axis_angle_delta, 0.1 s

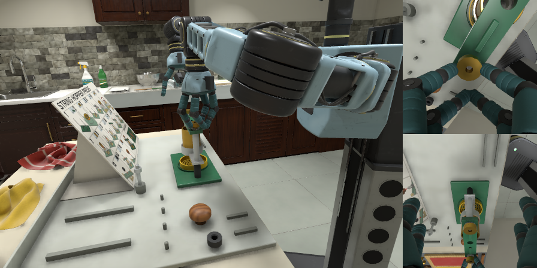R 528 -70 241, -10 24 -97, -92 -38 0, 112, tips 18 -66 131, 19 66 131, -19 66 131, -19 -66 131. L 413 176 197, 0 0 -100, -60 -80 0, 22, tips 19 18 131, 19 -20 131, -19 -4 130, -19 4 130. Base. Camera 295 754 377, 19 -92 -34, -98 -18 -4

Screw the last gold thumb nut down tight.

right position: 0.0 0.0 0.0; rotation: 0.05 -1.00 0.00 0.1; thumb: 0.0 0.0 0.0; index: 0.0 0.0 0.0; middle: 0.0 0.0 0.0; ring: 0.0 0.0 0.0
left position: 0.2 0.3 0.1; rotation: 0.00 0.00 -1.00 12.0; gripper: 0.7; thumb: 0.0 -1.0 -0.4; index: 0.1 1.9 -0.8; middle: 0.0 1.3 -0.7; ring: 0.0 -1.3 -0.7
base: 0.0 0.0 0.0
